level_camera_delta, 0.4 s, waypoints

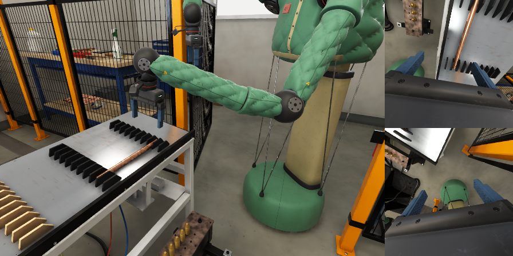R 2 160 1122, 0 100 0, -24 0 97, 110. L -167 311 743, -10 99 8, -85 -13 51, 110. Camera 753, 0 42 91, 100 1 0

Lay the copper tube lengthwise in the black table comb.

done
